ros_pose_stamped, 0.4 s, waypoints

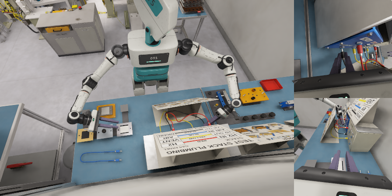R 525 -288 197, 9 85 -53, 99 -10 0, 23. L 555 363 60, 37 -70 -61, 4 -64 77, 14. Base. Camera 795 -100 1060, -46 3 -89, 9 100 -1
right_pose: {position: {x: 0.5248, y: -0.2885, z: 0.1973}, orientation: {x: -0.649, y: -0.585, z: -0.361, w: 0.326}}
right_gripper: {position: 0.0234}
left_pose: {position: {x: 0.5549, y: 0.3630, z: 0.0599}, orientation: {x: 0.891, y: 0.099, z: 0.163, w: 0.412}}
left_gripper: {position: 0.0140}
base: {forward: 0.0000, left: 0.0000, turn_left: 0.000}

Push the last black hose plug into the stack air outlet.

right_pose: {position: {x: 0.5253, y: -0.2884, z: 0.1972}, orientation: {x: -0.649, y: -0.585, z: -0.361, w: 0.326}}
left_pose: {position: {x: 0.5609, y: 0.3641, z: 0.0589}, orientation: {x: 0.891, y: 0.100, z: 0.164, w: 0.411}}
left_gripper: {position: 0.0000}
base: {forward: 0.0003, left: 0.0001, turn_left: 0.000}
